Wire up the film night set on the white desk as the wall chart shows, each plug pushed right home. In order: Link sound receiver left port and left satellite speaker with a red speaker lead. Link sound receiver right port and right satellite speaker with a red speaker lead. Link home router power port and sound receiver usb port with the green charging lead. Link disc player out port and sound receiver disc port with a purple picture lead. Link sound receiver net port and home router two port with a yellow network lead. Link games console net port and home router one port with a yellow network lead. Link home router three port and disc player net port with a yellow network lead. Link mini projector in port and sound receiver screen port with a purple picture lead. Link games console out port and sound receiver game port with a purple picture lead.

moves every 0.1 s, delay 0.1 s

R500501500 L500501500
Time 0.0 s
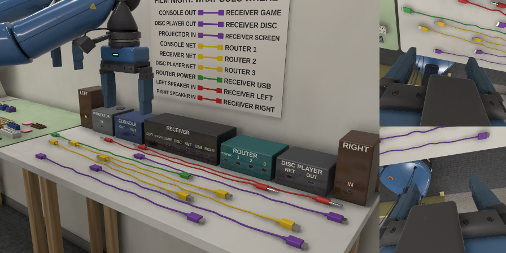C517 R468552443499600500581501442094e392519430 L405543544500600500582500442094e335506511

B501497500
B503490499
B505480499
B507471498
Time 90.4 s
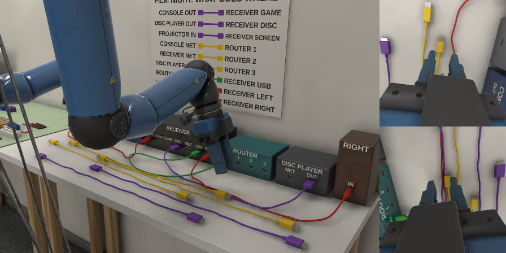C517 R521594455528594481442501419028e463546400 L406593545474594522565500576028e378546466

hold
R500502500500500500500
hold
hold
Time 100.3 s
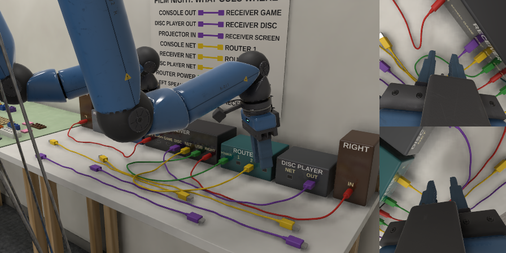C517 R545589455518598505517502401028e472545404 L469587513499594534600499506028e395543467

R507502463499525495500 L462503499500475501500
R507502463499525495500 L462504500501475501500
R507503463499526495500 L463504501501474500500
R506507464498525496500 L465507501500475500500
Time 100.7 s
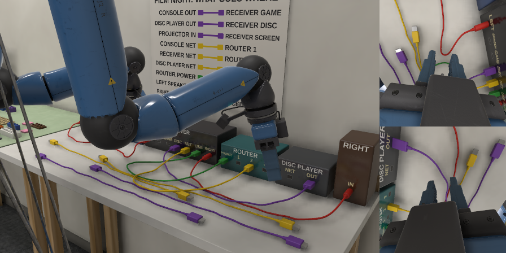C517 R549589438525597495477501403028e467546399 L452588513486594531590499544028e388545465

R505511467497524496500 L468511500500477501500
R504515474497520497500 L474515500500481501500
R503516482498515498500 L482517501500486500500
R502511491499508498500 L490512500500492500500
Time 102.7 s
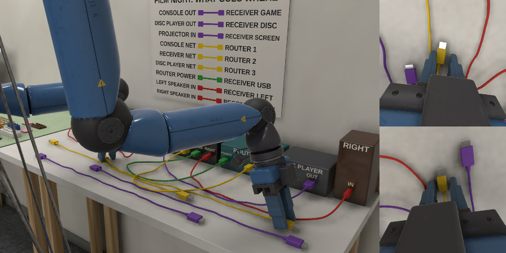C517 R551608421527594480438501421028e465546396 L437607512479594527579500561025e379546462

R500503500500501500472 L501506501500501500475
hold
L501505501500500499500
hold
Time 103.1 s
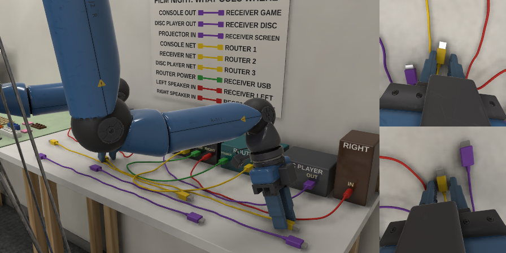C517 R551608421527594480437501422026e465546396 L437607512478594527580501560021e379546462

hold
hold
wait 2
R497493504 L504496497
R493482507 L507484493
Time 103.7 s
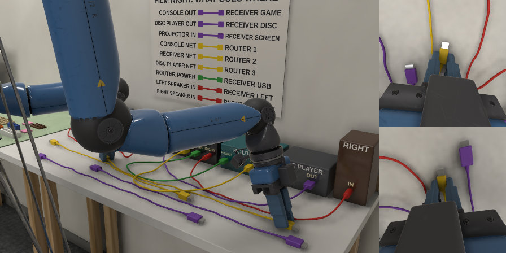C517 R550608421527594480437501422015e465546396 L438607512479594527580501560015e379546462

R492471508 L507472492
R494465506 L505466493
R496468502 L502468496
R499476499 L500475499
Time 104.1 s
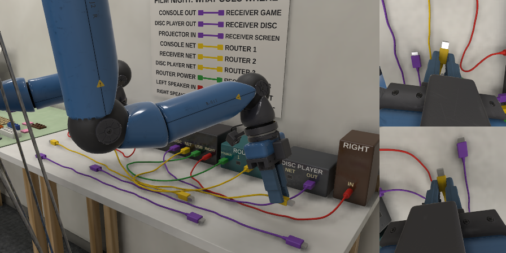C517 R548594425527594480438501422015e463546396 L441594509480594528580499560015e379546462

R500488499 L500487501
hold
hold
hold
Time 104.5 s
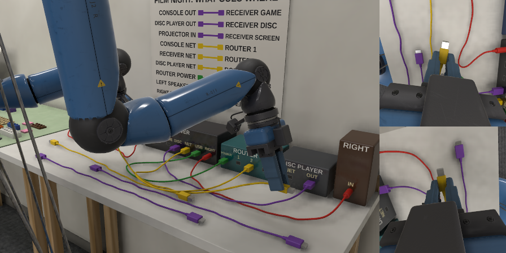C517 R547589424527594480437501422015e464546396 L440588509479594527580500560015e380546462

R497501509500493500500 L500501505500505500500
R494501518500485500500 L501501511500511500500
R491502526500479500500 L501501516500516500500
R488503531500476500500 L501501519501520500500
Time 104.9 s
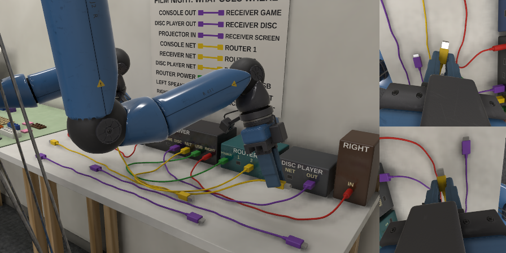C517 R546589430529594484450501413015e463546396 L441588513482594529586500551015e380546462

R486502533500474500500 L502501520501522500500
R486501533500473500500 L502502521500523500500
R486501533501473500500 L502502520500523500500
R486502534501473501500 L502502520500523500500
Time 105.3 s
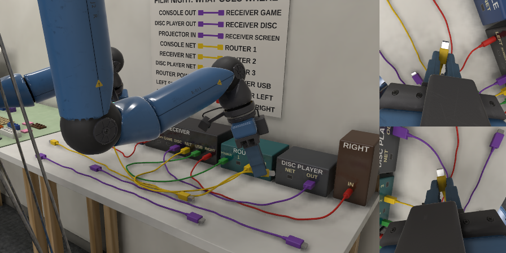C517 R540589445534594496488500401015e461546395 L442588522493594534598500519015e378546462

R486501534500473501500 L503502520500523500500
R486501533500473500500 L503503520500523499500
R486503532500473500500 L503506520501522499500
R486505532500473500500 L502510520501522500500
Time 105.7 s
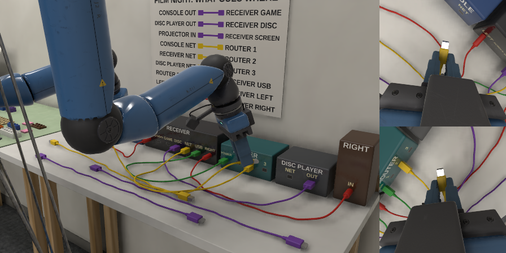C517 R534589460532594510529500404015e461546396 L443589531506594534599500484015e378546462

R486510533501473500500 L502515519500523500500
R486516533501474501500 L503519518500522500500
R488523529500476501500 L504520516501518500500
R492527523500480500500 L505519514501515500500
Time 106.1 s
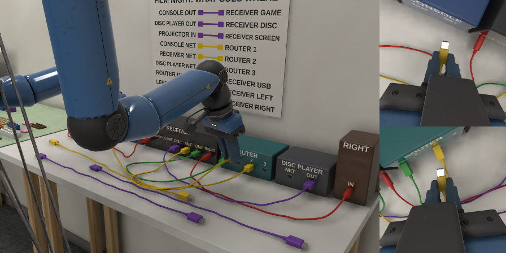C517 R528593474525594522565500424015e463546398 L444595539516594530588500453015e378546464

R498524518501485500500 L506517513500511500500
R505518514501490500500 L505515511500508500500
R505511508500495500500 L504509506
L501504502500501500500
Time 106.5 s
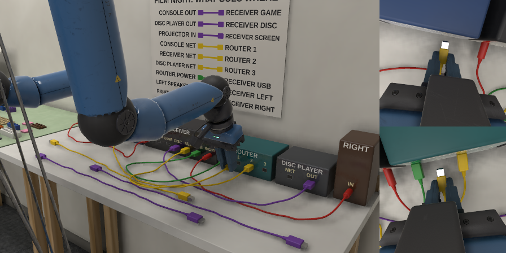C517 R528602482520594527579500439015e466545403 L446602545521594528580500440015e381545468

hold
L499501499
hold
hold
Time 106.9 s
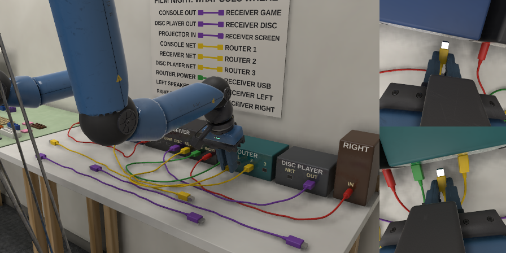C517 R528602482520594527579500439015e466545403 L447602545521594528580500440015e382545469

hold
hold
hold
hold
L492498502
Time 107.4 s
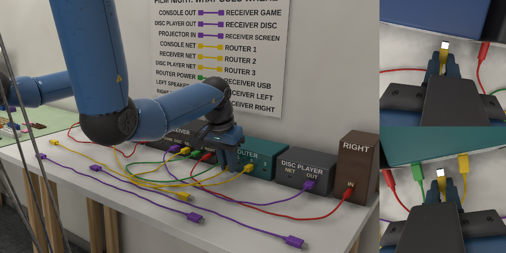C517 R528603482520594526579500439015e466545403 L447602545521594528580500440015e381545469

L484495504
L482494504
L484495504
L491497503
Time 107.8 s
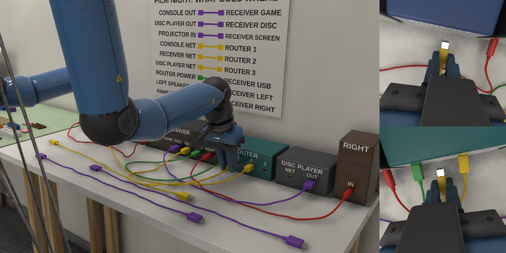C517 R528603482520594526579500439015e466545403 L440599546521594527580500440015e379546467

hold
hold
hold
L509502497
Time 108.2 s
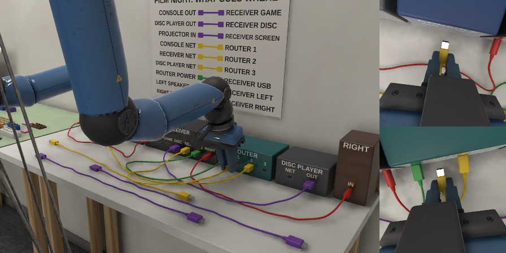C517 R528603482520594526579500439015e466545403 L439598547521594528580500440015e379546467

L517504495
L518508495500501500500
L515512496
L508509498
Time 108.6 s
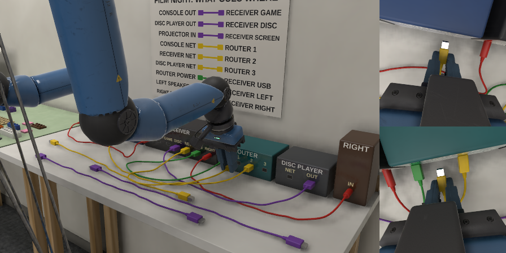C517 R528602482520594526579500439015e466545403 L445600545521594527579500439015e381546468

L503504499
hold
hold
hold
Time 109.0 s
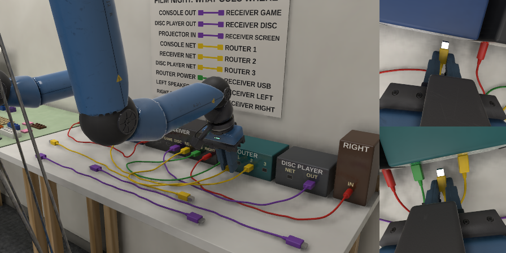C517 R528602482520594526579500439015e466545403 L447601545521594527579500439015e382545469

R501502501 L499502502
R502502502501499500500 L498502504
R503501503 L500501504
R503501504 L502501504
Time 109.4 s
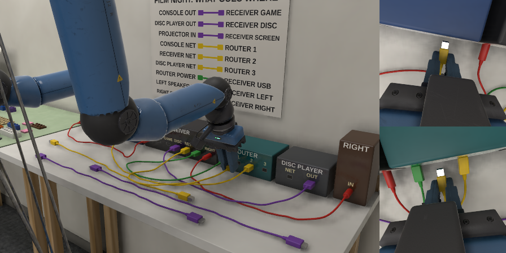C517 R528603483520594527580501440015e466545403 L446602546521594527579500439015e382545469

R503502504 L503501504
R503503503 L503501504
R503502503 L503501503
R503502504 L503501504
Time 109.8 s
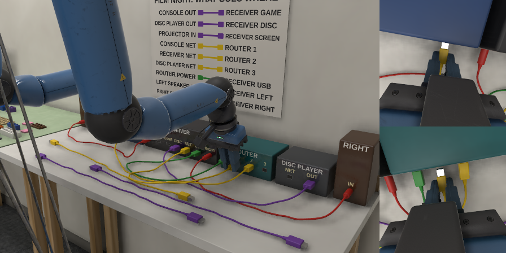C517 R530603484520594527580501440015e468545405 L448601547521594527579500439015e383545471

R503502504 L503501505500500500500
R503502505 L504501506
R504502506 L504501506
R505502506 L505502506
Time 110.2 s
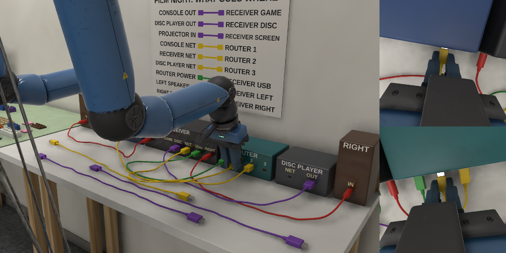C517 R531603486520594527580501440015e469545407 L448601548520594526579500439015e385545472

R505502506 L506502508
R506502507 L506502509
R507502508 L506502509
R507502509 L506502509
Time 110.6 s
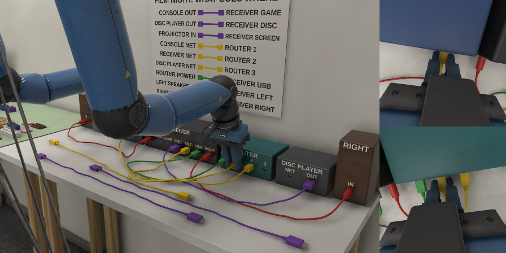C517 R532602487519594527580501440015e470544408 L449601550520594526579500439015e386544474

R507502509 L507502510
R507502510 L508502512
L509502512
hold
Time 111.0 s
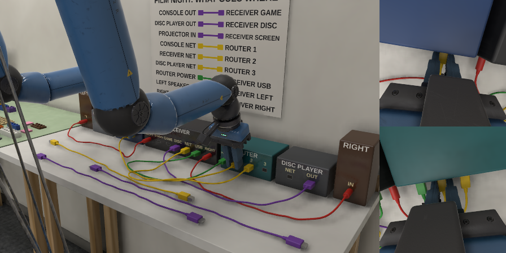C517 R532602487519595526580501440015e472544410 L449601550520595525579500439015e387544475

R503504503500500500500 L502505503500500500500 B500500500
R503504503501500500500
hold
hold
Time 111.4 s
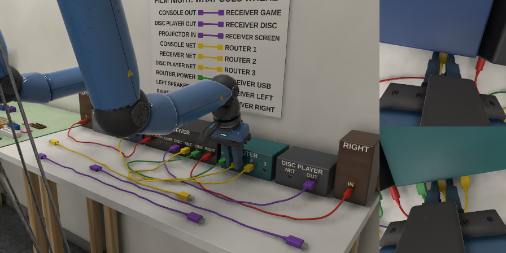C517 R532602487518595526580501440015e471544409 L449601550519595525579500439015e386544475

R503503504
hold
R503503504501500499500
hold
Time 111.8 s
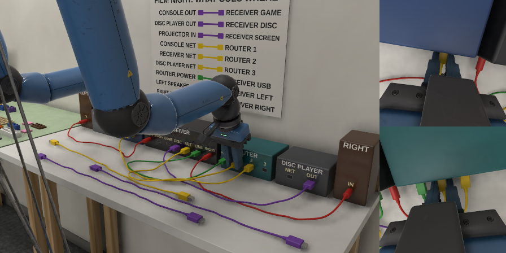C517 R532602487519595527580501440015e471544409 L449601550520595525579500439015e386544475

R503502504501500499515 L502505503499500500514
R503502503501500499509 L502504503499500500509
hold
L502505503
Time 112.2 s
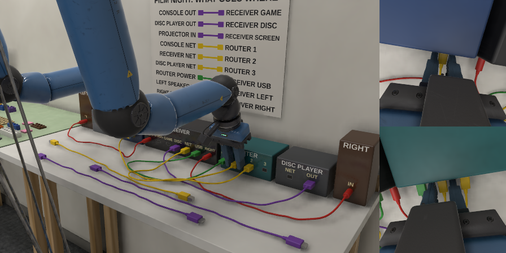C517 R533602488520594528580501440030e471544409 L450601550520595525579499439024e387544475

hold
hold
R500498500500501500500 L498496498501499500500
R498492497499504500500 L496486496500495500500
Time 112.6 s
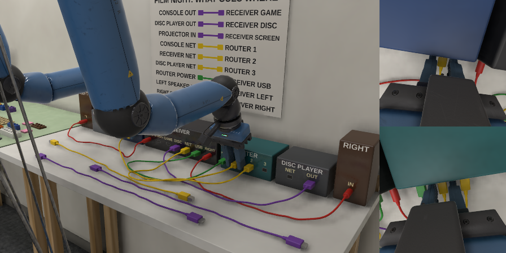C517 R533602488520594528580501439024e471544409 L450602551520595525579499439024e387544475

R494484495500508500504 L489480496500490500504
R486479495500512501500 L475481503500485500500
R479480496499516501500 L462486512500482500500
R470488499499518501500 L454493517500480500500
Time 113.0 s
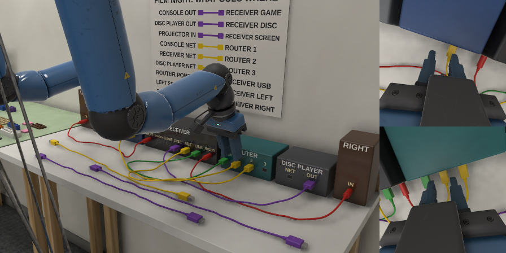C517 R529594486523594524570502428028e469544407 L442593551515595528589499454028e384545472

R464497501499519501500 L452499519500480501500
R463500502499520501500 L452501520501480501500
R463501502499521502500 L453501519501480501500
R463501502500520502500 L453501519501481501500
